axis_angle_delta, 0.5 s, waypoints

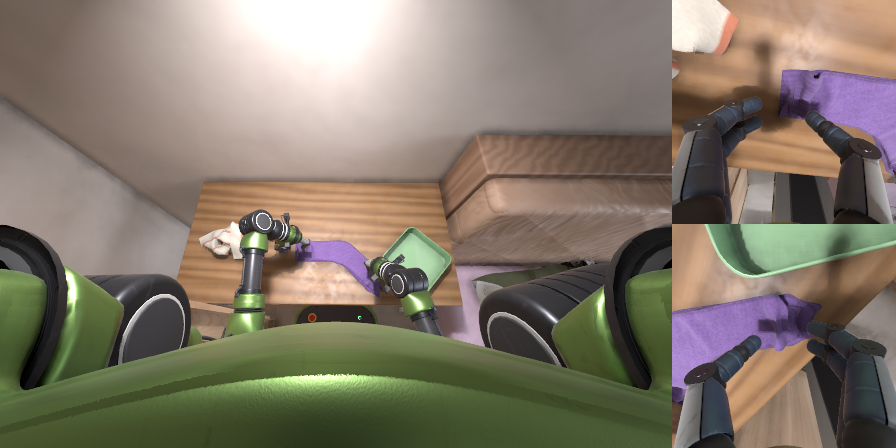R 258 -145 842, 0 0 -100, -77 -63 0, 50, tips 0 -34 145, 12 33 146, -12 33 146. L 371 156 851, 0 -1 -100, 6 -100 1, 48, tips 0 33 145, 12 -32 146, -12 -32 146. Base. Head 0 66. Camera 90 0 1696, 41 0 -91, 0 -100 0

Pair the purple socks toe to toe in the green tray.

right position: 0.3 -0.5 -3.4; rotation: -0.51 0.09 0.86 0.9; gripper: 5.2; thumb: 0.0 0.0 0.0; index: 0.0 0.1 0.0; middle: 0.0 0.1 0.0
left position: 0.1 5.8 1.4; rotation: 0.16 -0.02 -0.99 3.7; gripper: 5.1; thumb: 0.0 0.2 0.0; index: 0.0 -0.2 0.0; middle: 0.0 -0.1 0.0
head: 0.1 -0.1
